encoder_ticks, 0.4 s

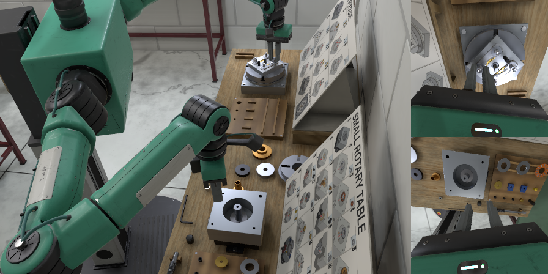R joints 108 90 -94 131 -81 100 -139, 377 -421 203, 0 0 -100, 3 -100 0, 30. L joints 96 45 -102 98 -87 81 -66, 611 237 107, 0 -1 -100, -88 47 -1, 12. Torso joints 637. Base. Camera 410 -1024 906, -5 74 -67, 99 -4 -12
3276,3069,981,3540,1130,3191,462,30,3144,2557,890,3160,1063,2975,1300,12,637,0,0,2048

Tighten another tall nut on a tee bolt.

3276,3068,981,3539,1131,3192,462,30,3135,2555,901,3155,1062,2987,683,0,637,0,0,2048
